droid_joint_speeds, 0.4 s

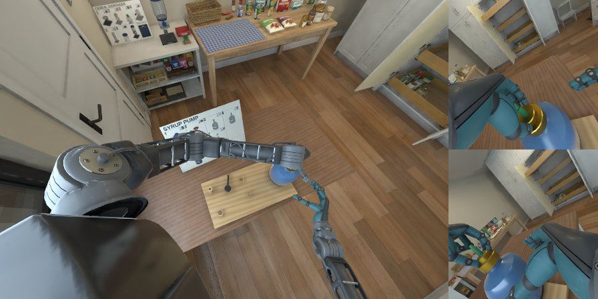R joints 51 40 -95 80 -115 -20 -102, 570 -53 984, 6 96 -28, 100 -6 0, 96, tips 15 -12 123, 21 106 124, 4 106 125, -13 107 122. L joints 38 20 -51 94 11 -78 51, 598 67 1031, 4 0 -100, -100 -2 -4, 30, tips 13 -24 124, 24 -70 125, 6 -68 125, -10 -43 56. Torso joints 605. Base. Camera 196 50 1668, 25 36 -90, 82 -58 0

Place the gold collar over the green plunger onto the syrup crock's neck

[0.00, 0.00, -0.01, 0.00, -0.01, 0.00, 0.01, 0.00, 0.000, 0.000, 0.000, 0.000, 0.000, 0.000, 0.000, 0.000, 0.000, 0.000, 0.000, 0.000, 0.29, 0.32, -0.12, -0.29, 1.63, 0.77, -2.10, 0.84, -0.003, 0.033, 0.015, 0.004, -0.015, 0.005, 0.000, -0.016, 0.008, 0.000, 0.000, 0.000, 0.001, 0.000, 0.000, 0.000]
